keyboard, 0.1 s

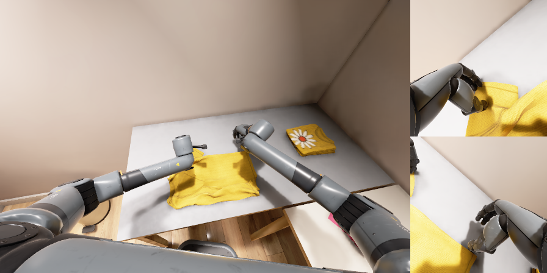R 177 640 485, 0 100 0, -23 0 97, 51, tips 17 13 124, 27 81 125, 6 81 125, -16 81 121. L -91 688 462, 0 100 1, 19 1 -98, 35, tips 17 -21 123, 26 -73 124, 6 -72 124, -15 -72 121. Base. Camera 1487, 0 78 63, 100 0 0

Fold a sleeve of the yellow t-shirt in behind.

L> x1
